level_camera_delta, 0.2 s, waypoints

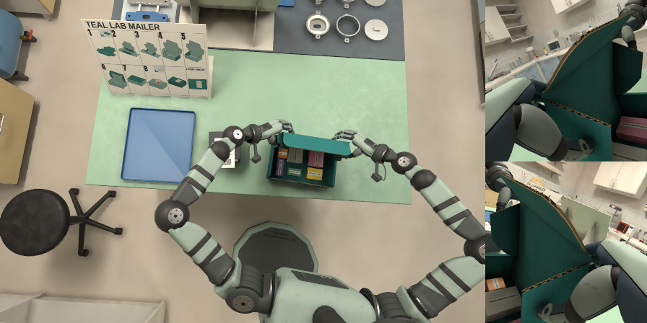R 345 928 219, -61 79 0, -44 -34 83, 53, tips 12 6 104, 17 72 105, 4 71 105, -10 72 102. L 158 928 248, 59 79 -18, -67 35 -65, 49, tips 12 -9 104, 18 -72 106, 3 -70 105, -11 -68 102. Base. Camera 1964, 1 98 18, 100 -1 0

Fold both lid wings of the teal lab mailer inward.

R495526471531508493497t501502500i500499500m500500500r500500500 L495526471531492497491t501495500i500505500m500503500r500504500 B500500500
